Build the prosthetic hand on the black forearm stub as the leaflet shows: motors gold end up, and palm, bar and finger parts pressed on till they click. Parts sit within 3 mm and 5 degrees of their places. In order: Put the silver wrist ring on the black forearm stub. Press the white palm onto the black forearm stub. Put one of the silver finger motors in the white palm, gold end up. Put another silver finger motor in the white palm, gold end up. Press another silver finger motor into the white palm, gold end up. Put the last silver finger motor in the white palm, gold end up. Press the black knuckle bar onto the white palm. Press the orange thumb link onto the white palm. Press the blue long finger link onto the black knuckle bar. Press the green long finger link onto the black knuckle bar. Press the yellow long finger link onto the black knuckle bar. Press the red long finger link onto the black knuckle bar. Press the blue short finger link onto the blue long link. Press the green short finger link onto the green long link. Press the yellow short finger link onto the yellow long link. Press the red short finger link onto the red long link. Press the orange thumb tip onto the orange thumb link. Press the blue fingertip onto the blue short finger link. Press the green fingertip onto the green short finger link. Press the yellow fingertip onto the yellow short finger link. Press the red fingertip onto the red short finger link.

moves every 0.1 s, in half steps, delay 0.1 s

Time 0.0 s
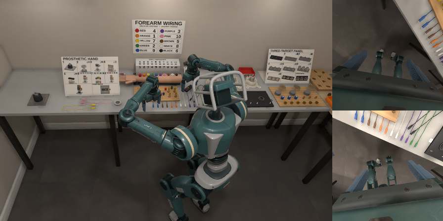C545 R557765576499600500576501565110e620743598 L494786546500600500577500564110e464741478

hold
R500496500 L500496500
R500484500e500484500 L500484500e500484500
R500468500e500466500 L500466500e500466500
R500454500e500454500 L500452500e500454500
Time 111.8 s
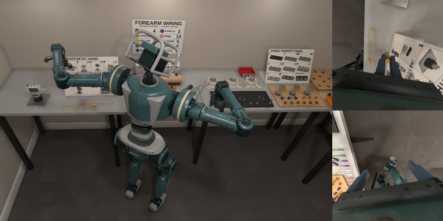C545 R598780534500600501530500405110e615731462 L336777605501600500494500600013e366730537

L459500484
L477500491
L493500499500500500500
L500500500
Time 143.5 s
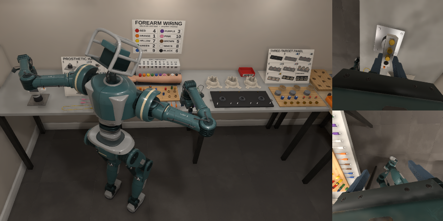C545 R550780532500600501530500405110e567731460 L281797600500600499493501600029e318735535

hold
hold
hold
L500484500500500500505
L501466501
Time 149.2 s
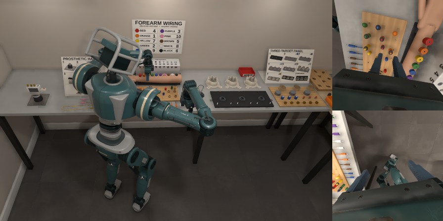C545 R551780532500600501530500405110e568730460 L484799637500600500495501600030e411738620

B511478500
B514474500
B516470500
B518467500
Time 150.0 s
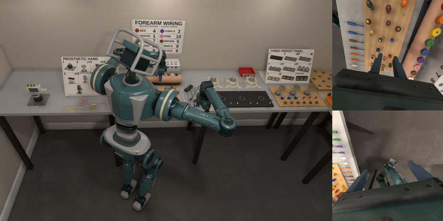C545 R577780533500600501530500405110e595730460 L510799638500600499495501600030e437738621

B519465500
B518467500
B516470500
B514474500
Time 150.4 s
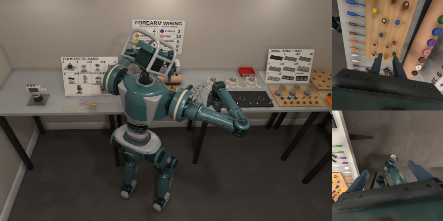C545 R595780533500600501530500405110e612730460 L527799638500600499495501600030e454738621

B512478500
B509483500
B506488500
B503494500
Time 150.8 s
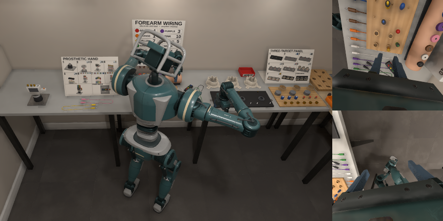C545 R606780533500600501530500405110e623730461 L539799639500600499495501600030e466738621

hold
hold
L499506501
L500512500
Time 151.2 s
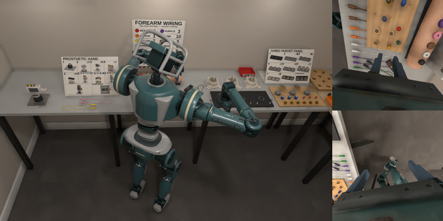C545 R607780533500600501530500405110e625730461 L540799638500600499495501600030e467738621

L500520503
L500526503
L500530503
L499532504
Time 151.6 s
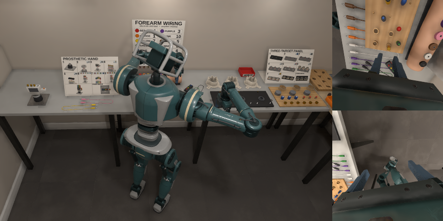C545 R607780533500600501530500405110e625730461 L540803639500600499495501600030e468740621

L499532504
L499534501
L500532500
L501528501
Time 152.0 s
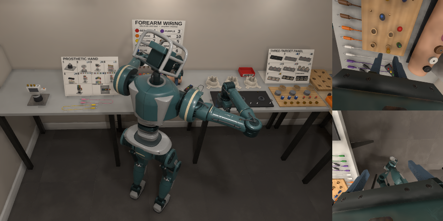C545 R607780533500600501530500405110e625730461 L540810640500600499495501600030e468743620

L500522500
L500516500
L500508500
hold
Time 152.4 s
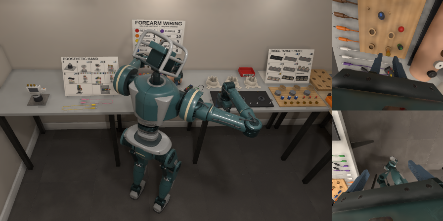C545 R607780533500600501530500405110e625730461 L540815640500600499495501600030e469745620

hold
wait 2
L500502500500500500503
hold
L500504500500500500495
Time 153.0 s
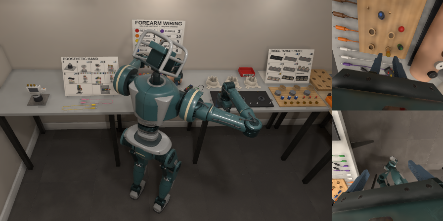C545 R607780533500600501530500405110e625730461 L540815640500600500495501600033e469746620

L497506500
L497508500
L497508500
L497510500
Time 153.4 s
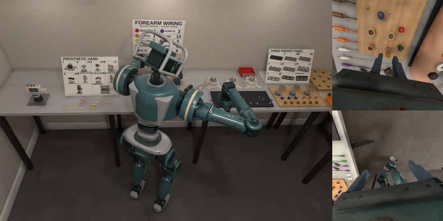C545 R607780533500600501530500405110e625730461 L539816640500600500495501600028e469746620

L497510500
L500510500
L500510500
L501510499
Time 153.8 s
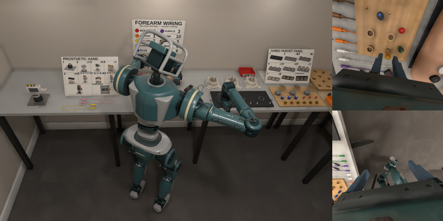C545 R607780533500600501530500405110e625730461 L539819640500600499495501600028e469747619

L500510500
L500508500
L500508500
L500508500
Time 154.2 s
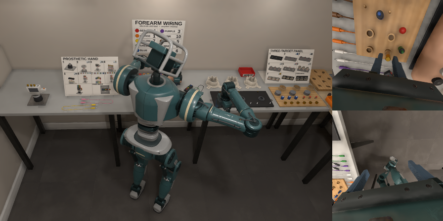C545 R607780533500600501530500405110e625730461 L539821640500600500495500600028e469748619

L499506499
L500504500
hold
L500500500
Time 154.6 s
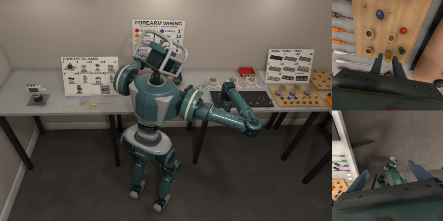C545 R607780533500600501530500405110e625730461 L539822639500600500495501600028e469749619

hold
hold
L500500500501500499472
hold
L500500500500500500500
